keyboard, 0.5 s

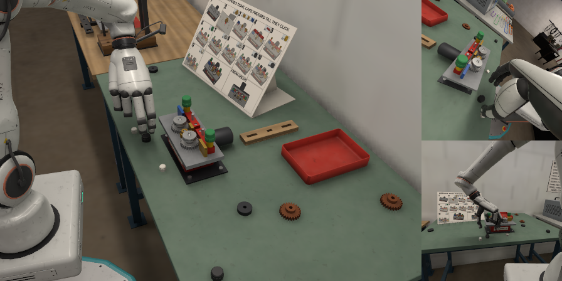R -188 672 921, 0 100 0, 27 0 -96, 76, tips 22 21 176, 34 119 178, 9 118 178, -14 57 94, -30 55 84. Base. Camera 755, 0 64 77, 100 0 0

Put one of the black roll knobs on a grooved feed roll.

> f27 s1 e2 x33 thumb 0 8 0 index 0 -15 0 middle 0 -14 0
